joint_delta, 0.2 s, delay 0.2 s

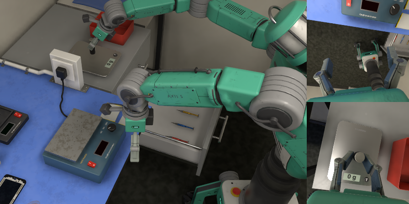R joints 92 48 86 67 71 66 -135, 719 -504 449, 46 -18 -87, -37 -93 0, 24. L joints 144 -7 24 81 -9 -64 28, 540 84 582, 0 0 -100, 0 -100 0, 116. Torso joints 158. Base. Camera 548 721 1450, -5 -67 -74, -100 2 5

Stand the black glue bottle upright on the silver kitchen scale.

R492490497480499486494493 B500500500
